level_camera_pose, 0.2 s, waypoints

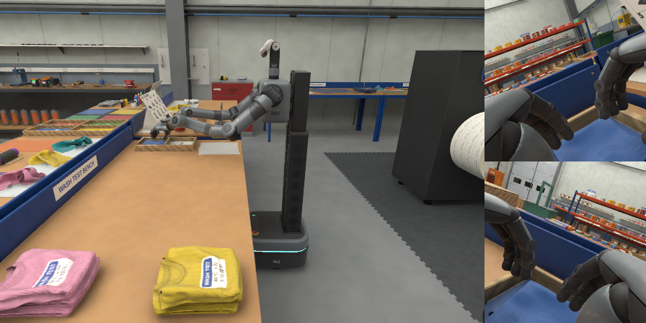R -533 523 1952, -26 88 -40, -91 -36 -19, 42, tips 17 17 123, 26 75 125, 6 76 124, -15 76 121. L -528 522 1863, -30 88 38, 93 36 -11, 42, tips 17 -18 123, 26 -76 125, 6 -76 124, -15 -76 121. Base. Camera 606, 0 35 94, 100 -1 0
R367631738474588460409464481042t500500500i500500500m500500500r500500500 L368631716470588538593536489042t500500500i500500500m500500500r500500500 B500500500

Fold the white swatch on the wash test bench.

R368626740471587460410461481043 L369626714468587538592538489042m500499500
